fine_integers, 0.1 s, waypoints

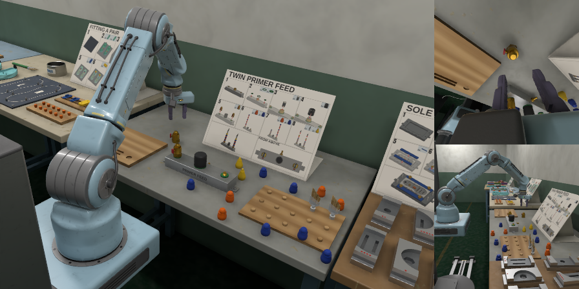R 619 211 112, 0 -1 -100, 79 -61 0, 40. Base. Camera -341 -562 662, 76 45 -47, 54 -84 7
61903,21113,11243,28130,13812,-78,4033,0,0,0

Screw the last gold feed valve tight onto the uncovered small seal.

62068,21033,10297,25825,17886,-95,4032,0,67,0
